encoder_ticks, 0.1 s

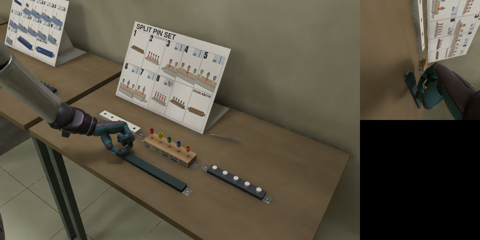R joints -63 84 -21 79 113 -40 -90, 522 235 26, 19 -72 -66, 97 26 0, 0, tips 18 40 106, 19 51 108, 7 44 71, -10 40 63, -21 39 57. Torso joints 837. Base. Camera 181 -442 725, 50 62 -61, 78 -63 0
1330,3006,1806,2944,3329,1589,1028,0,18,40,106,19,51,108,7,44,71,-10,40,63,-21,39,57,837,0,0,2048

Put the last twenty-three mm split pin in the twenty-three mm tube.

1327,3009,1811,2936,3335,1566,1012,0,18,44,104,20,47,105,7,44,68,-10,40,60,-21,39,54,837,0,0,2048
